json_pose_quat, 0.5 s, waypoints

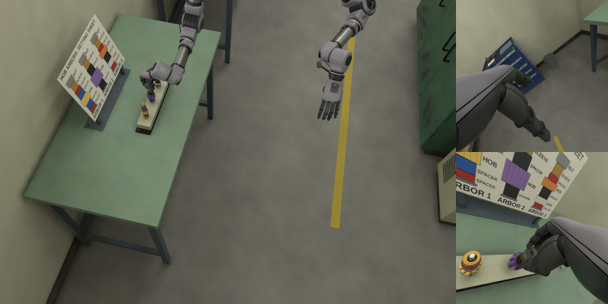R 399 -395 162, 0 0 -100, -52 -85 0, 25, tips 16 26 125, 22 66 126, 5 66 125, -12 42 56, -28 40 51. L 408 432 305, 0 0 -100, -100 0 0, 96, tips 15 12 123, 26 -105 124, 5 -106 125, -16 -106 122, -40 -102 103. Base. Camera 1511 224 1677, -49 -9 -87, -23 97 3
{"right": {"position": [0.399, -0.395, 0.162], "rotation": [0.002, 0.963, -0.271, 0.001], "gripper": 0.025, "thumb": [0.016, 0.026, 0.125], "index": [0.022, 0.066, 0.126], "middle": [0.005, 0.066, 0.125], "ring": [-0.012, 0.042, 0.056], "little": [-0.028, 0.040, 0.051]}, "left": {"position": [0.408, 0.432, 0.305], "rotation": [0.001, -0.707, 0.707, 0.000], "gripper": 0.096, "thumb": [0.015, 0.012, 0.123], "index": [0.026, -0.105, 0.124], "middle": [0.005, -0.106, 0.125], "ring": [-0.016, -0.106, 0.122], "little": [-0.040, -0.102, 0.103]}, "base": [0.000, 0.000, 0.000]}

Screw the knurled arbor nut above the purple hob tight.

{"right": {"position": [0.398, -0.394, 0.161], "rotation": [0.002, 0.965, -0.263, 0.002], "gripper": 0.038, "thumb": [0.016, 0.019, 0.124], "index": [0.023, 0.074, 0.125], "middle": [0.005, 0.072, 0.125], "ring": [-0.012, 0.041, 0.061], "little": [-0.028, 0.039, 0.056]}}
